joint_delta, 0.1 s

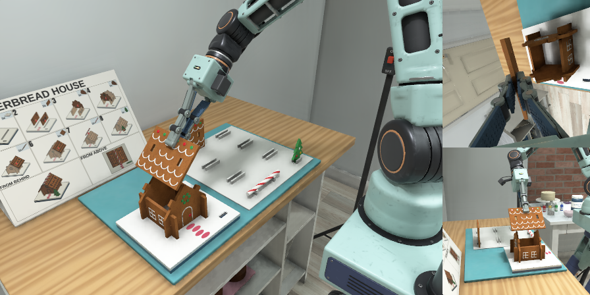R joints 43 23 48 113 35 54 -19, 456 177 226, 0 71 -71, 0 -71 -71, 6. Torso joints 373. Base. Camera -48 572 579, 59 -63 -51, -74 -68 -2

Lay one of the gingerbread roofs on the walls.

R455531514513498428521495 B500500500
